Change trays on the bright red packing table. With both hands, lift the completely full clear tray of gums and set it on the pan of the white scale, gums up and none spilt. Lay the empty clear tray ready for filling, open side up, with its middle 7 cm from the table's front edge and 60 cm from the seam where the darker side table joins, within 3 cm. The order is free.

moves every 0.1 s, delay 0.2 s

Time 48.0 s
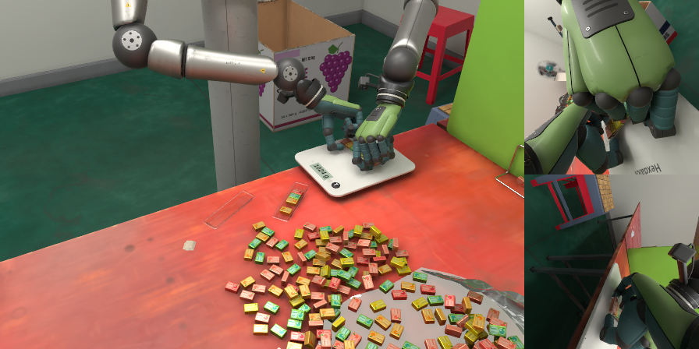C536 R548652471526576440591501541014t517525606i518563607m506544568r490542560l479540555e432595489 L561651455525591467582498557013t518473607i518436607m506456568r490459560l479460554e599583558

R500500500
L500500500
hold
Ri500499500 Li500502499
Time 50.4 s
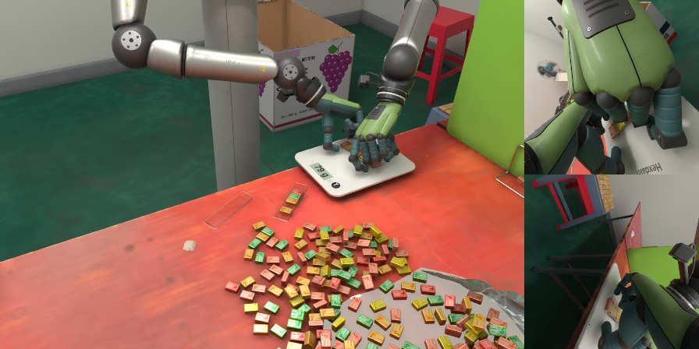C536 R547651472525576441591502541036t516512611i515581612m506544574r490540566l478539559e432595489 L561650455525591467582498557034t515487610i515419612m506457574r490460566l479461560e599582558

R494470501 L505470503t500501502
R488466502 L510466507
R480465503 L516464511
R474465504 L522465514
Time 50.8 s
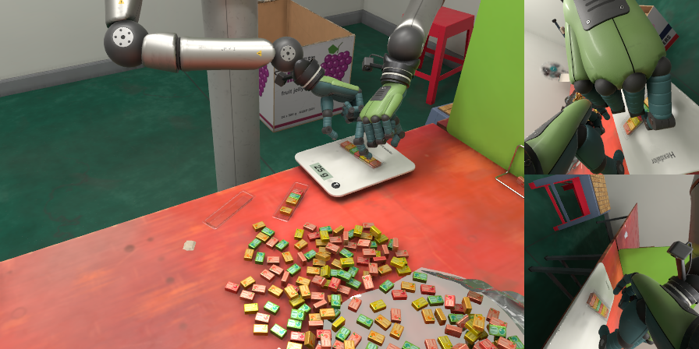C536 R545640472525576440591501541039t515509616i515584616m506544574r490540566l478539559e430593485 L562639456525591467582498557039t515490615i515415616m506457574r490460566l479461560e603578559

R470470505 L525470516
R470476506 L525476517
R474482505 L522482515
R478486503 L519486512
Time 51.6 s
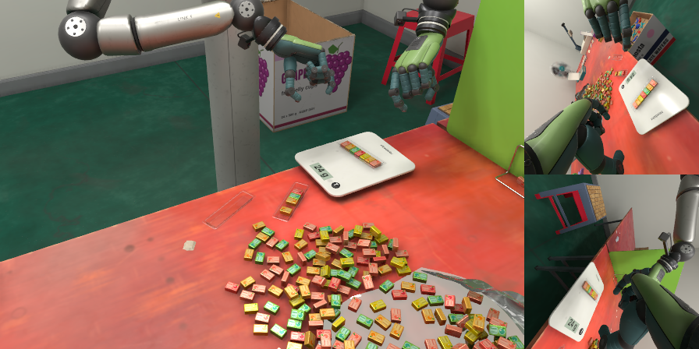C536 R525620475526576441591501541039t515509615i515584616m506544574r490540566l478539559e410586480 L579619468525591467582498557039t515490616i515415616m506457574r490460566l479461560e616557573

R500500500
hold
hold
hold
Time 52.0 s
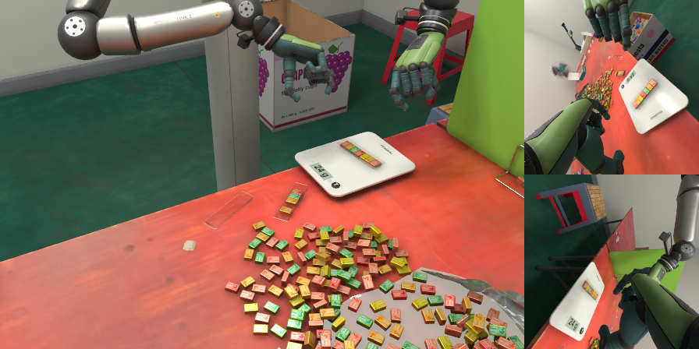C536 R525620475525576441591502541039t515509615i515584616m506544574r490540566l478539559e409586480 L579619468525591467582498557039t515490616i515415616m506457574r490460566l479461560e616557573

hold
hold
hold
hold
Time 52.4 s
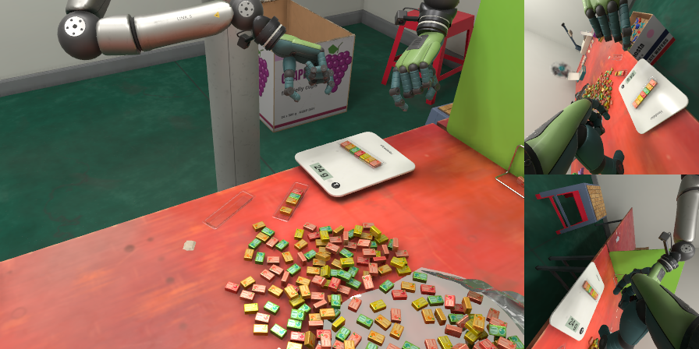C536 R525620475525576441591502541039t515509615i515584616m506544574r490540566l478539559e409586480 L579619468525591467582498557039t515490616i515415616m506457574r490460566l479461560e616557573

done
